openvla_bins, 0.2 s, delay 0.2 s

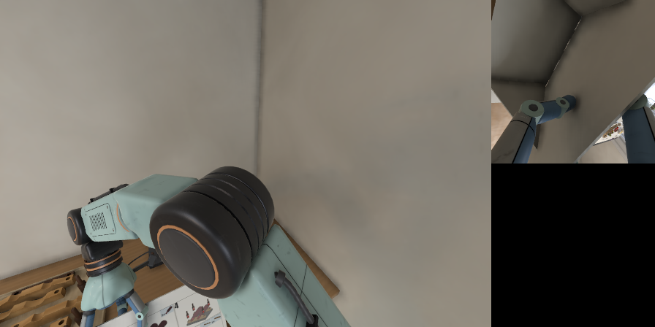R -260 367 374, 23 97 -1, 39 -10 -91, 27, tips 0 -4 144, 29 9 147, -29 9 147. Base. Camera 743, 0 -90 -44

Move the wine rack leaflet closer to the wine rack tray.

100 134 115 128 128 128 21 128 128 128 128 128 128 128 128 128 128 128 128
